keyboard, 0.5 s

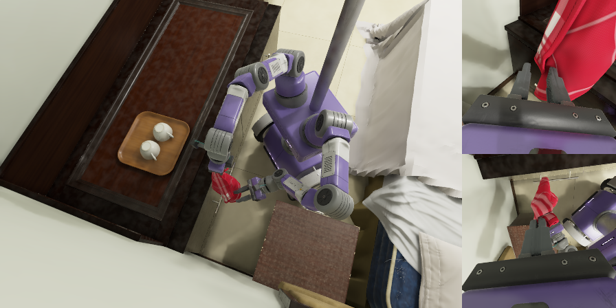R -121 937 320, -11 99 -3, 26 6 96, 2. L -71 1228 283, -87 44 -22, -24 0 97, 30. Camera 1478, -8 93 37, 100 8 0

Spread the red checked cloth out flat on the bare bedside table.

R> x2 L> a18 s9
